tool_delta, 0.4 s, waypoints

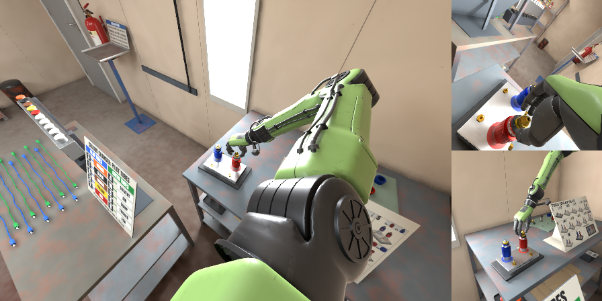R 50 643 521, 2 100 9, -90 -2 45, 32, tips 15 23 124, 24 71 126, 6 70 125, -10 40 66. Base. Head -52 50. Camera 1630, 0 77 64, 100 0 0

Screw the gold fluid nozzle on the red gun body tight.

R500500500498495487501t500500500i500501499m500500500r500500500 B500500500
